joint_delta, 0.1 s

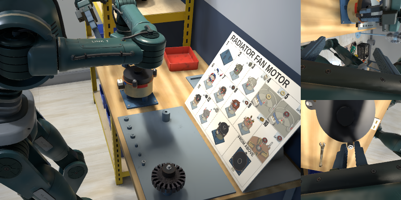R joints 84 1 -88 93 -96 92 -28, 370 86 123, 0 0 -100, -87 -49 0, 17. L joints 127 113 -131 134 -59 63 -172, 289 247 178, 19 -79 -59, -24 -62 75, 110. Torso joints 430. Base. Camera 139 -965 711, 24 78 -57, 96 -29 1

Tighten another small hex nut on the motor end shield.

R500502500501500500499495 B500500500
